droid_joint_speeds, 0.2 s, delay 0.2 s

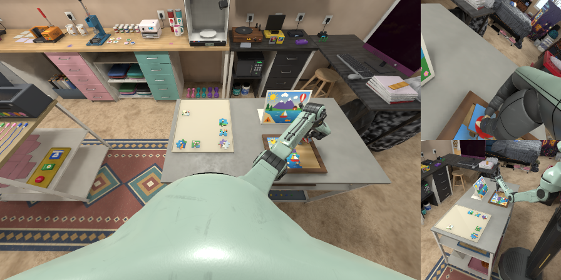R joints 45 46 59 -26 -78 45, 569 -595 77, 0 1 -100, 0 -100 -1, 0, tips 20 43 148, 22 68 150, 8 54 76, -14 51 67. Torso joints 606. Base. Head 0 57. Camera 100 -20 774, 54 1 -84, 0 -100 -1

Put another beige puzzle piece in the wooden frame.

[-0.01, 0.07, -0.22, -0.08, 0.07, 0.21, 1.00, 0.000, 0.000, 0.000, 0.000, 0.000, 0.000, 0.000, 0.000, 0.000, 0.000, 0.000, 0.000, 0.000, 0.000, 0.000, 0.00, 0.00, 0.00]
